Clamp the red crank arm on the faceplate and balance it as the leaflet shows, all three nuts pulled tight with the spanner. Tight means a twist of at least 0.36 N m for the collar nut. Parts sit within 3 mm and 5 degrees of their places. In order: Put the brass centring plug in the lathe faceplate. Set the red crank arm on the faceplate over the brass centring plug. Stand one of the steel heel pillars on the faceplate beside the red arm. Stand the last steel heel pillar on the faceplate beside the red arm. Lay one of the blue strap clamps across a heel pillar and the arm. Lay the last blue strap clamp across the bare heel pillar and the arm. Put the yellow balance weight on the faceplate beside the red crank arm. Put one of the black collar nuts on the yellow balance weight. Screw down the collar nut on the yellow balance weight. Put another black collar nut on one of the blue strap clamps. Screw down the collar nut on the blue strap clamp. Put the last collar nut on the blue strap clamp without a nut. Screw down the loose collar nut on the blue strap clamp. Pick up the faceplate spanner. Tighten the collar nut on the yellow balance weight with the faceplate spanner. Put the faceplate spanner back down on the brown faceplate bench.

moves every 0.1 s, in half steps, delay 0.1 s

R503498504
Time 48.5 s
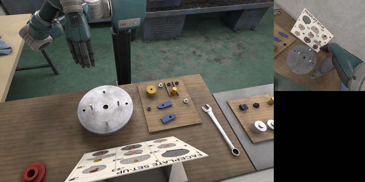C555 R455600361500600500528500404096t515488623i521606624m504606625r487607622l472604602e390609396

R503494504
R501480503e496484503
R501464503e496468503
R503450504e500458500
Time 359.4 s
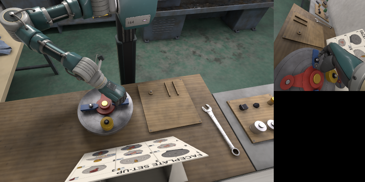C555 R478658346499600500600501493013t515527624i515568625m506543573r490541563l478539559e387591386

R503498503500408500500r500500502
R503498505500396500500r500500502
R501498504500388500500
R501500502500388500500
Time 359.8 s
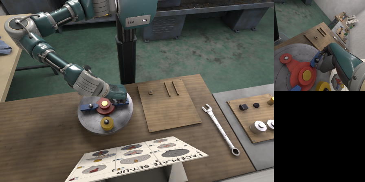C555 R478658346500600500586500551013t515527624i515568625m506543574r490541565l479539559e395593377

R501500502500388502500
R501500502500388502500t500502500i500498500e585488446
R501500504500388502500t500505500i500495500
R500500502499392504500
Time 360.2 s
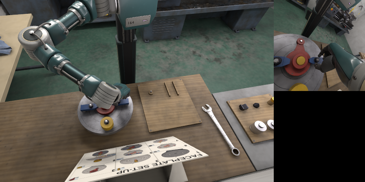C555 R479658346501600500519500598013t515527624i515568625m506543574r490541566l479539559e412594365

R500502502499430504500t500504500i501495500e548494478
R500502502499472504500t500504500i501495500
R498500501498494501500t500504500i500499500
Rt500501500i500498500
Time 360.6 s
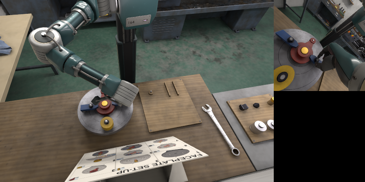C555 R479658346500600501468500595006t515532624i516563626m506543574r490541566l479539559e422592360

R501500502500506500500t501505498i500494498m500500499
R501500502500542500500t502509497i501490497m500500497r500500497l501500497
R501500502498584501500t502511496i502488496
R500498502498606500500m500500497r500500497e433504534
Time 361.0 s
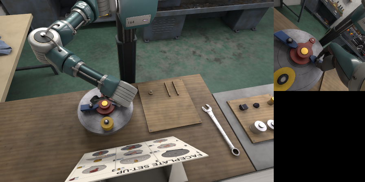C555 R479659346500600500479500598004t515533624i515561625m506543573r490541565l479539559e420593361

R500498502500610500500m500500497r500500497l501500497
R500498502500612500500m500500497
R501500502500612498500m500500497r500500497e418496559
R500500502499610498500m500500497r500501497l500500498
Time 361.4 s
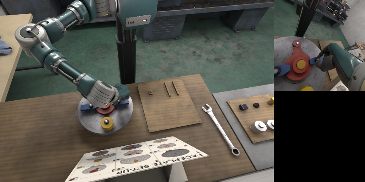C555 R478659346499600500556501583004t514533624i516561625m506543569r490540561l479539555e404594370

R500498502498610500500
R501498502498602500500m500500497r500501497l500501498
R501498502499592498500
R501500502499584498500
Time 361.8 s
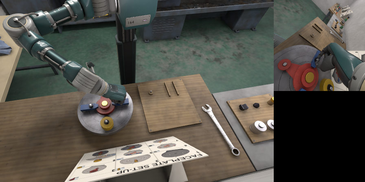C555 R478659346499600500598501517003t515534623i516561625m506544566r490541558l479539553e390592383

R501500504500576500500t502510498m500501498r500501499l500501499e474492531
R501498504500570500500
R501500504500570500500
R501500504500570500500
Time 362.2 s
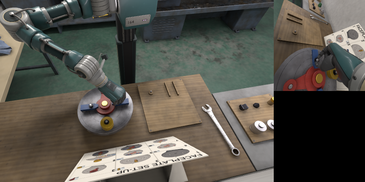C555 R478659346500600500589501455004t514533624i516561625m507545563r490542556l478541551e384591390

R501500502500572500500
R501500502498576500500
R501500502498588500500t505510497r499501499l500501500
R501502502500598500500e551512442
